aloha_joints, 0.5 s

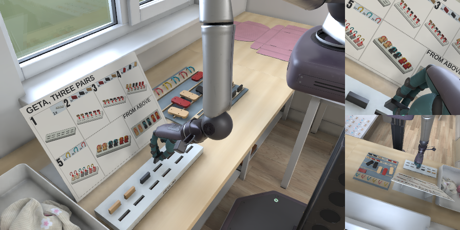R joints -40 77 20 102 53 -64 -7, 413 337 75, 24 11 -96, 97 -13 23, 3, tips 14 37 125, 24 55 126, 6 56 125, -10 43 56, -22 42 51. Torso joints 863. Base. Camera 58 839 703, 41 -67 -61, -85 -52 0
[-0.693, 1.342, 0.351, 1.773, 0.921, -1.115, -0.129, 0.03, 0.014, 0.037, 0.125, 0.024, 0.055, 0.126, 0.006, 0.056, 0.125, -0.010, 0.043, 0.056, -0.022, 0.042, 0.051, 0.863, 0.000, 0.000, 0.000]

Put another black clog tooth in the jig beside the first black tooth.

[-0.711, 1.401, 0.343, 1.720, 0.901, -1.125, -0.107, 0.00, 0.017, 0.051, 0.121, 0.022, 0.049, 0.123, 0.006, 0.051, 0.123, -0.010, 0.043, 0.056, -0.022, 0.042, 0.051, 0.863, 0.000, 0.000, 0.000]
